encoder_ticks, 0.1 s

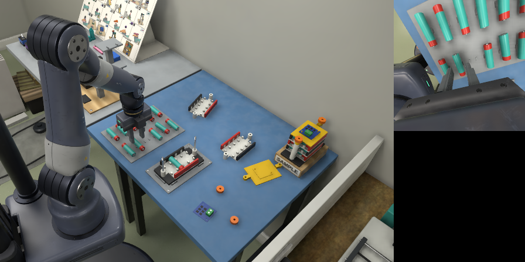R joints -36 20 114 0 46 -66, 316 186 45, 0 0 -100, 98 20 0, 31. Torso joints 520. Base. Camera 72 -612 878, 38 61 -70, 87 -49 4
1639,2271,3346,2048,2574,1299,31,520,0,0,2048

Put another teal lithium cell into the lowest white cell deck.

1640,2294,3355,2047,2543,1280,31,520,0,0,2048
